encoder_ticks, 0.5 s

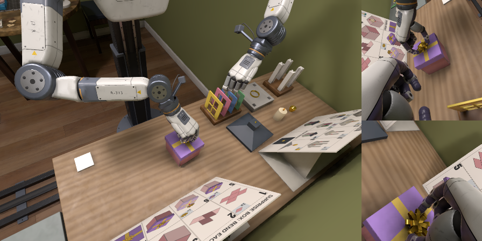R joints 42 26 -69 99 24 -63 42, 524 -17 117, 0 0 -100, 89 46 0, 23, tips 15 19 124, 16 71 125, 6 45 62, -10 43 56, -22 42 51. L joints 115 50 -148 109 -39 22 115, 471 206 220, 0 0 -100, -26 97 0, 15, tips 17 -25 106, 17 -68 108, 6 -44 74, -10 -40 66, -22 -39 60. Torso joints 843. Camera 796 -249 687, -48 36 -80, 50 86 8
2522,2348,1259,3177,2317,1333,2529,23,15,19,124,16,71,125,6,45,62,-10,43,56,-22,42,51,3354,2621,367,3284,1600,2297,3353,15,17,-25,106,17,-68,108,6,-44,74,-10,-40,66,-22,-39,60,843

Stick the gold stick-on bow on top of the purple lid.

2514,2346,1257,3162,2310,1348,2527,8,17,43,119,19,48,118,6,45,62,-10,43,56,-22,41,51,3353,2621,368,3283,1600,2297,3353,16,17,-25,106,17,-68,107,7,-44,74,-10,-41,66,-21,-39,59,843
